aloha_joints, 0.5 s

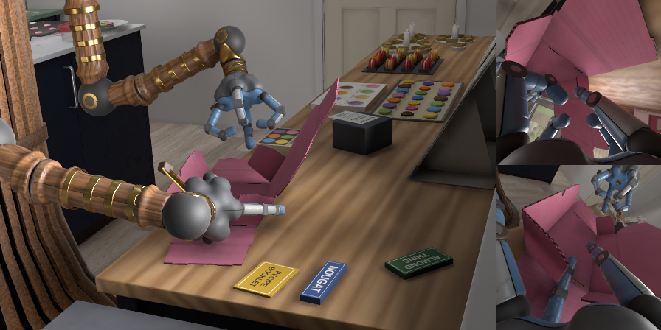R joints 44 33 -57 61 97 -97 -11, 633 -130 840, -23 91 -33, 97 25 0, 195, tips 0 -149 154, 32 6 190, -9 124 172, -20 0 187. L joints 4 -4 4 121 37 -93 -69, 588 139 887, 39 -55 -74, -17 75 -65, 16, tips 0 1 179, 35 0 132, 0 -35 132, -34 0 132. Torso joints 417. Base. Camera 1238 -1339 1411, -38 86 -34, 92 39 -5
[0.070, -0.062, 0.063, 2.105, 0.648, -1.626, -1.211, 0.08, 0.000, 0.001, 0.179, 0.035, 0.000, 0.132, 0.000, -0.035, 0.132, -0.034, 0.000, 0.132, 0.766, 0.579, -1.001, 1.066, 1.692, -1.686, -0.196, 1.00, 0.000, -0.149, 0.154, 0.032, 0.006, 0.190, -0.009, 0.124, 0.172, -0.020, 0.000, 0.187, 0.417, 0.000, 0.000, 0.000]

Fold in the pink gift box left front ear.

[0.101, -0.200, 0.088, 2.240, 0.658, -1.669, -1.105, 0.08, 0.000, 0.000, 0.179, 0.034, 0.000, 0.132, 0.000, -0.035, 0.132, -0.034, 0.000, 0.132, 0.744, 0.582, -0.989, 1.013, 1.722, -1.695, -0.232, 1.00, 0.000, -0.149, 0.154, 0.032, 0.006, 0.190, -0.009, 0.124, 0.172, -0.034, 0.002, 0.191, 0.416, 0.000, 0.000, 0.000]
